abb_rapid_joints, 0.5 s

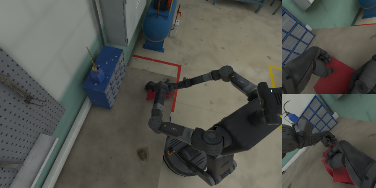R joints 72 14 -121 65 -121 -29 -69, 501 119 58, -31 93 -19, 95 30 -11, 0, tips 15 39 124, 19 51 126, 5 49 125, -13 47 122, -27 49 109. L joints 56 30 -67 79 27 -68 63, 596 179 15, 1 0 -100, -98 -20 -1, 21, tips 15 -28 124, 21 -64 125, 4 -65 125, -13 -65 122, -27 -68 109. Torso joints 360. Camera 84 637 1169, 39 -27 -88, -51 -86 4
T_ROB_R: MoveAbsJ [72.4,13.5,-120.8,64.7,-121.3,-29.0,-69.2], vmax, fine, tool0;
T_ROB_R: g_MoveTo 0.0;
T_ROB_R: Set_thumb [15.0,38.7,124.3];
T_ROB_R: Set_index [19.2,51.1,125.8];
T_ROB_R: Set_middle [4.8,48.8,124.8];
T_ROB_R: Set_ring [-12.5,46.6,122.0];
T_ROB_R: Set_little [-27.2,49.0,109.4];
T_ROB_L: MoveAbsJ [55.8,29.6,-67.4,79.1,27.3,-68.1,62.8], vmax, fine, tool0;
T_ROB_L: g_MoveTo 21.1;
T_ROB_L: Set_thumb [14.6,-28.4,124.1];
T_ROB_L: Set_index [21.0,-64.0,125.2];
T_ROB_L: Set_middle [3.9,-65.0,124.9];
T_ROB_L: Set_ring [-12.9,-65.0,121.6];
T_ROB_L: Set_little [-27.5,-68.0,109.5];
Set_torso [359.6];

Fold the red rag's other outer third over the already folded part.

T_ROB_R: MoveAbsJ [75.3,19.0,-122.4,70.7,-122.6,-26.3,-71.2], vmax, fine, tool0;
T_ROB_R: Set_thumb [17.4,60.0,115.9];
T_ROB_R: Set_index [19.3,37.9,120.4];
T_ROB_R: Set_middle [5.0,43.5,122.1];
T_ROB_R: Set_ring [-12.5,46.5,122.0];
T_ROB_R: Set_little [-27.5,49.4,109.4];
T_ROB_L: MoveAbsJ [55.6,29.4,-67.6,78.6,27.3,-67.8,62.8], vmax, fine, tool0;
T_ROB_L: g_MoveTo 21.6;
T_ROB_L: Set_thumb [15.4,-28.5,124.1];
T_ROB_L: Set_index [21.0,-66.2,125.2];
T_ROB_L: Set_middle [3.9,-64.6,124.3];
T_ROB_L: Set_ring [-12.9,-64.9,121.6];
T_ROB_L: Set_little [-27.6,-68.0,109.6];
